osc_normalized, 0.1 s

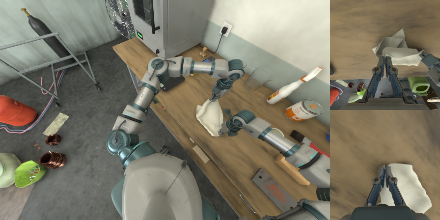R 454 -92 916, -1 0 -100, -68 73 1, 2. L 542 66 1038, 0 0 -100, -28 -96 0, 3. Base. Camera 83 42 1589, 34 31 -89, 66 -75 0

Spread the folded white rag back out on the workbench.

[0.000, 0.000, 0.000, 0.000, 0.000, 0.000, 1.00, 0.000, 0.000, 0.000, 0.000, 0.000, 0.000, 0.89, 0.000, 0.000, 0.000]
